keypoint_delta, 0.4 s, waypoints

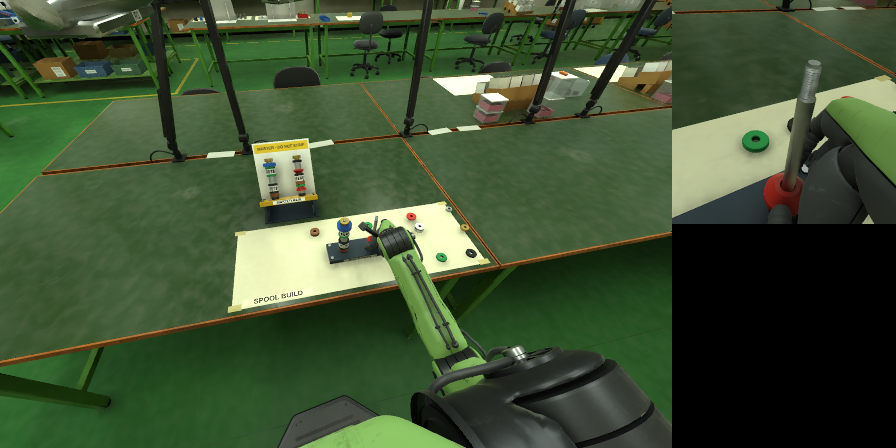R 116 622 491, -36 90 25, 57 0 82, 18, tips 16 24 107, 17 69 109, 7 44 64, -10 42 56. Base. Head -18 48. Camera 663, 0 74 67, 100 0 0

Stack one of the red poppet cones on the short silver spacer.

R500505500497499496503499505t500496501i500504500m500500500r500499500 B500500500 E501499
